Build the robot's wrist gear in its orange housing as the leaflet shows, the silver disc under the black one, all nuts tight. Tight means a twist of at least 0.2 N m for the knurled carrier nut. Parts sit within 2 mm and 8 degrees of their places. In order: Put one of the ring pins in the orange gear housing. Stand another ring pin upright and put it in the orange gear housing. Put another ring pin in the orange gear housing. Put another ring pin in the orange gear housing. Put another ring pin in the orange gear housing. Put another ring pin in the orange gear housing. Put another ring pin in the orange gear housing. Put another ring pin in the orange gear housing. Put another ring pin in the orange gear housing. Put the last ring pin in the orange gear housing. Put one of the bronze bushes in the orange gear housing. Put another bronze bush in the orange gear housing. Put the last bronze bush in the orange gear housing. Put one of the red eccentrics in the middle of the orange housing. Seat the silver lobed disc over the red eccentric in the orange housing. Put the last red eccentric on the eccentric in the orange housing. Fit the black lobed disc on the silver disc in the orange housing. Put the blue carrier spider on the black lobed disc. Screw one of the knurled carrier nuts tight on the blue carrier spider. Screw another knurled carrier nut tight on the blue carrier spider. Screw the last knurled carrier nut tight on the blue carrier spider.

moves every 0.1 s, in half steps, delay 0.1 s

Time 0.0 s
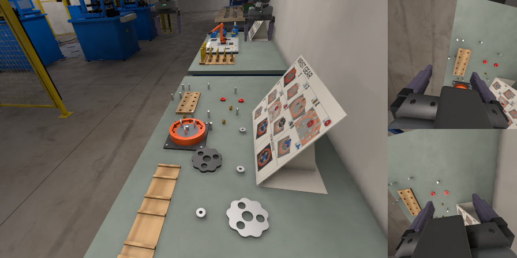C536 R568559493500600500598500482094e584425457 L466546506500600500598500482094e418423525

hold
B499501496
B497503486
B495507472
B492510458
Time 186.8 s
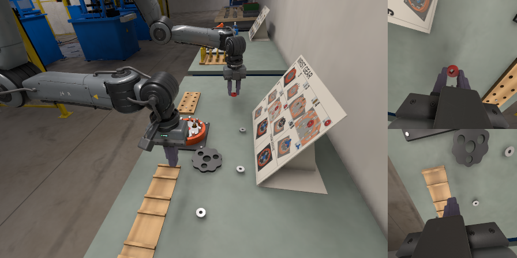C536 R478600345500600500598500482000e388541361 L534607459501600499400501509026e455541480

L419486422501554503500e432512445
L421498422501554503500e442508472
L423500423500554500500e448506486
L423500421500554500500e454504493
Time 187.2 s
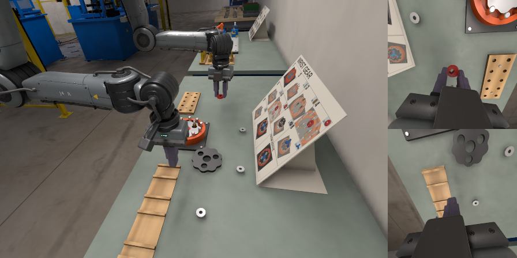C536 R478600345500600500598500482000e388541361 L517603442501600500413500549026e441543473

L423502421499554502500e463502498
L423502421499554502500e470500500
L423502423500552500500e479502499
L426500426500550500500e488502498
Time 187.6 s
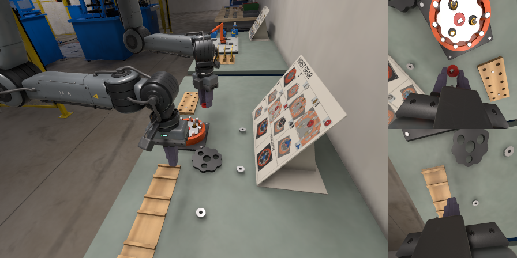C536 R478600345500600500598500482000e388541361 L500603424500600501440500580026e435544473

L431502430499548502500e494500500
L448512447499536502500e512500508
L469524468498522499500e530500519
L487528487498510499500e534500524
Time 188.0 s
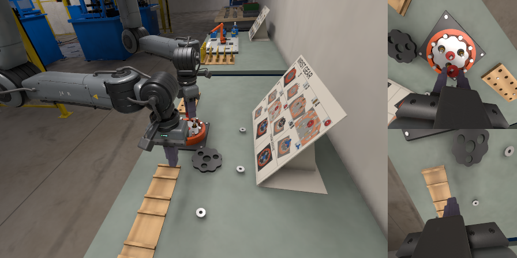C536 R477600345500600500598500482000e388541361 L486605411501600501468500595026e437544475

L499526497499502502500
L500516500
L499506502500500500500
L499502502
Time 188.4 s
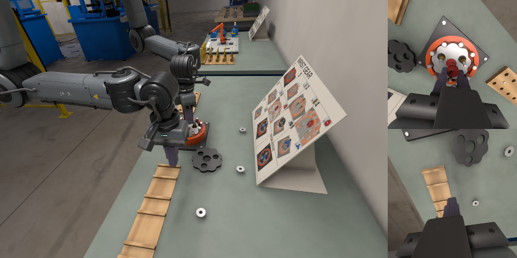C536 R477600345500600500598500482000e388541361 L485610410500600500471500596026e441544478

hold
hold
hold
hold
L503506499
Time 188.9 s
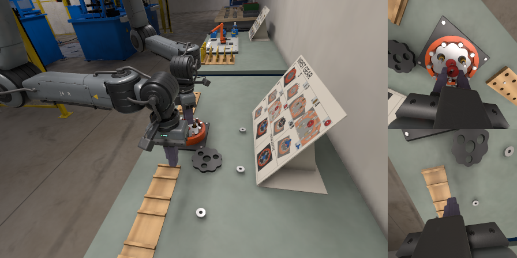C536 R477600345500600500598500482000e388541361 L485610410500600500471500596026e441544478

L503512499
L502520501
L500526500
L502524501
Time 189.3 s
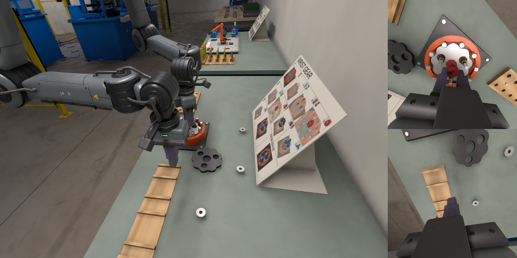C536 R477600345500600500598500482000e388541361 L486614410500600501471499596026e446543480

L500516500
L500514500498500499500
hold
R501500498
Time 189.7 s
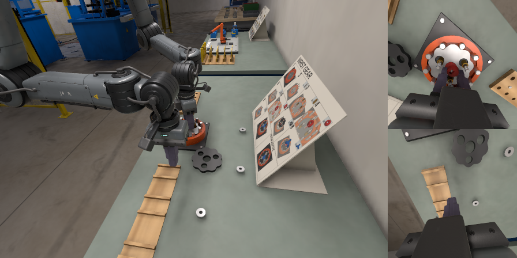C536 R477601345500600500598500482000e388541361 L486616410500600500472500596026e448543481

hold
L500506500500500500510
L500506500500500500508
hold
R500500500
hold
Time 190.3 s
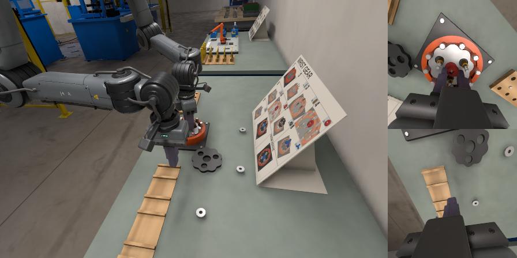C536 R478601345500600500598500482000e388541361 L485616410500600500472500596034e448543482

L503502499
hold
hold
hold
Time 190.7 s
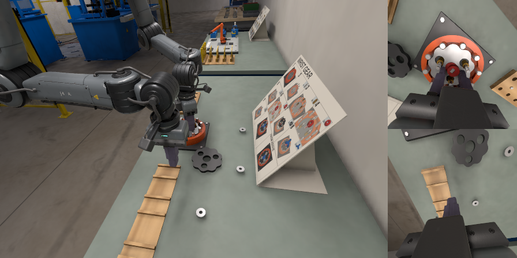C536 R478601345500600500598500482000e388541361 L486616410500600500472500596034e448543482

hold
L499486502500498500500
L499466502500494500489
L500436506500480500500
R499500502500500500530 L502416518500462500500
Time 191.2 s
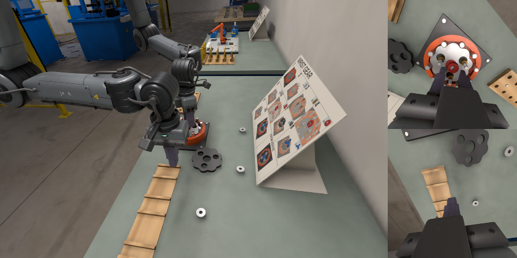C536 R478601345500600500598500482000e388541361 L486608411500600499465501594034e439544477

R500500513 L502422530502444501500
R503500528 L502438539503430499500
R507500553 L505462542503426499500
R508500577 L505484542502426501500
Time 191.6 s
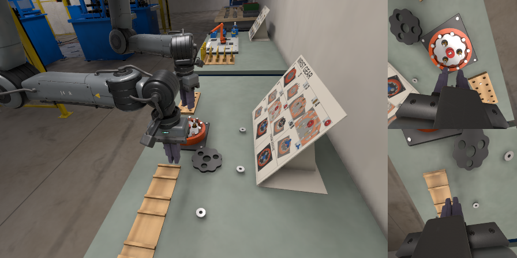C536 R478601352500600500598500482020e388541358 L486595418500600499425501566023e421543468

R507500591 L506498538502428501500
R508500596 L504508533501434498500
R509500598e532506469 L502526524501452498500
R509500598 L503540516500470500500
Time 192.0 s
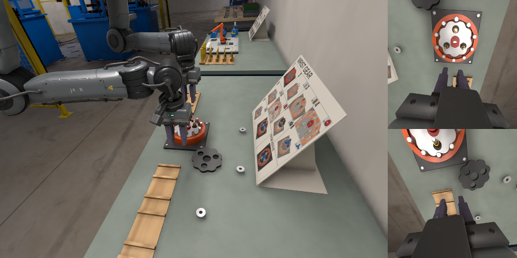C536 R480601376500600500598500482030e392541350 L487598426501600500402500521023e419543476

R510500590 L504540508500486500500
R508500581 L501530503
R504502556 L500516500
R502506532
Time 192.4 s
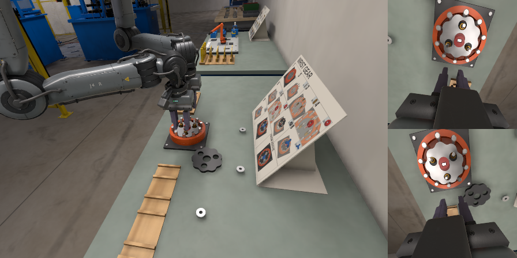C536 R481601391500600500598500482030e401543349 L488604426501600501401501517023e423543482

R500512513
R501516504
hold
R500504500
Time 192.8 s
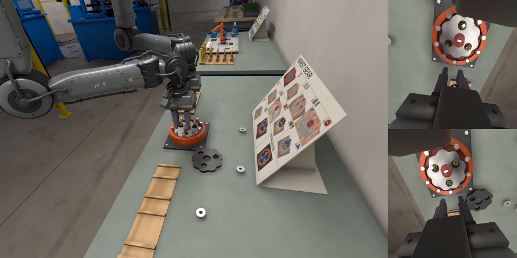C536 R481603392500600500598500482030e401543350 L488604426501600500402501517023e423543482

hold
hold
B501499499
B507494494
L500500500 B518485484
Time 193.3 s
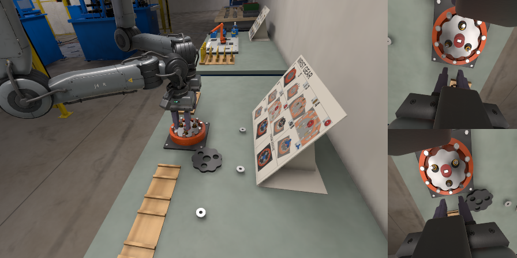C536 R482604390500600500598500481030e402543349 L489604424500600501402500519023e425543481

B530475473
B537469465
B540467462
B537469465
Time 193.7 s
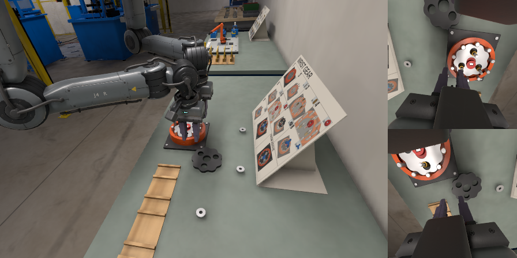C536 R491604368500600500596500472030e407543335 L501603402501600500404501528023e443543464

B530475472
B519484482
B507494493
hold
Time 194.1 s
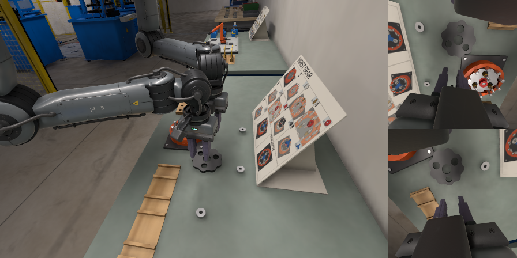C536 R496604354500600500594500466030e410543327 L508603387501600500406501533023e453543453

hold
hold
hold
hold
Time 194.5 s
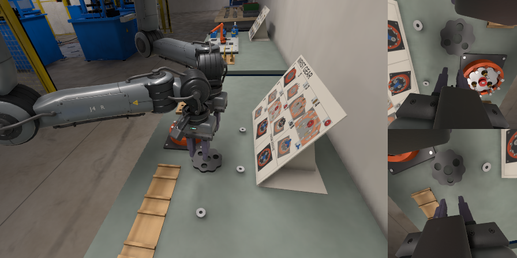C536 R495604355500600500594500466030e410543327 L507604388501600500406501533023e453543453

R500502500 L500502500
R500512500502500501500 L500508500502500501500
R500524500506500500500 L501518498506500500500
R499540502509500499500 L501530498509500499500
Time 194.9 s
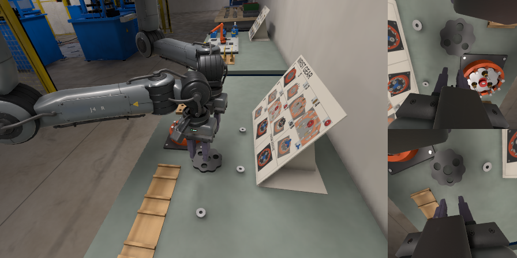C536 R495606354500600502594501466030e409543330 L507606387500600503406500533023e455543454

R500552500511500499500 L501538498511500499500
R500544500511500499500 L500534500510500501500
R498530499506500500500 L500522500506500500500
R498516499 L498510499
